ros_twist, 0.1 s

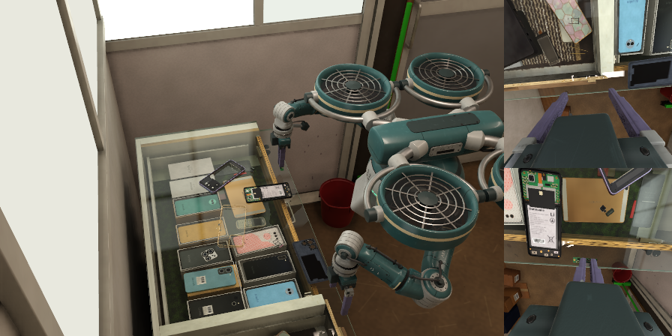R 332 -324 48, 1 -1 -100, -2 -100 1, 8. L 330 278 77, 0 0 -100, 0 -100 0, 80. Camera 737 997 1305, -16 -71 -68, -98 22 0

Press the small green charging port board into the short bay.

right_twist: {linear: {x: 0.011, y: 0.198, z: -0.028}, angular: {x: -0.02, y: 0.00, z: -0.05}}
right_gripper: {position: 0.006}
left_twist: {linear: {x: 0.000, y: 0.000, z: 0.000}, angular: {x: 0.00, y: 0.00, z: 0.00}}
left_gripper: {position: 0.080}
